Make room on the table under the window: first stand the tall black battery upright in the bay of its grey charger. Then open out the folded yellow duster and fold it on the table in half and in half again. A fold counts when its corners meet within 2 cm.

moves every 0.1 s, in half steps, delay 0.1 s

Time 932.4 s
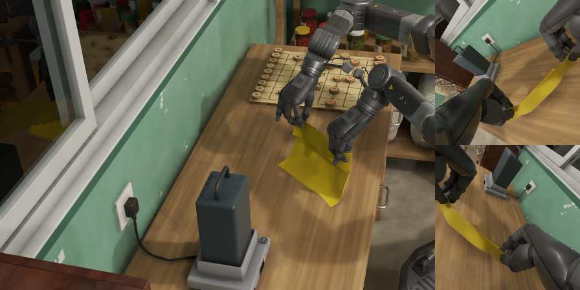C534 R543749644498600498423498436000t516534625i524548625m503550626r488547622l472588610e595711732 L565749605498600500594502534000t514464625i518450625m504453625r488453622l473414610e619701539

R541434523 L544436523e511418512
R534450518 L536452517e509440513
R523462511 L525466510e508458509
R514482504 L511484504e504480505
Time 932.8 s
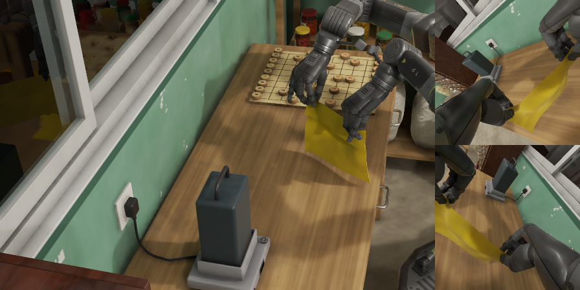C534 R550738648499600498423498436000t516534625i524548625m503550626r488547622l472588610e599709735 L573737609498600499594502534000t514464625i518450625m504453625r488453622l473414610e621688542

hold
L502498499
R503496500
R503496500
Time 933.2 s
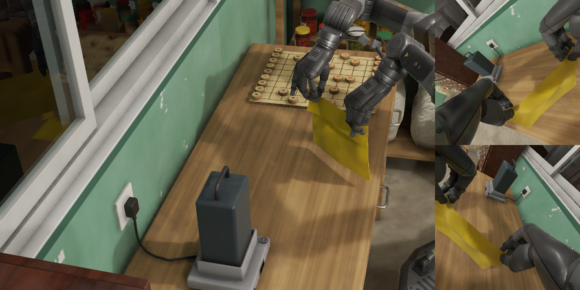C534 R551737648499600499423498436000t516534624i524548625m503550626r488547622l472588610e599709735 L574737609498600500594502534000t514464625i518450625m504453625r488453622l472414610e622687542

hold
hold
hold
hold
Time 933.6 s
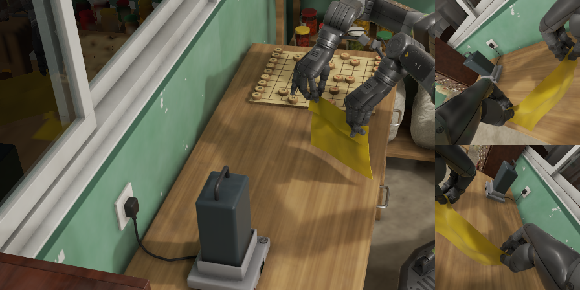C534 R551737648499600498423498436000t516534624i524548625m503550626r488547622l472588610e599709735 L574737609498600500594502534000t514464625i518450625m504453625r488453622l472414610e622687542

hold
hold
hold
hold
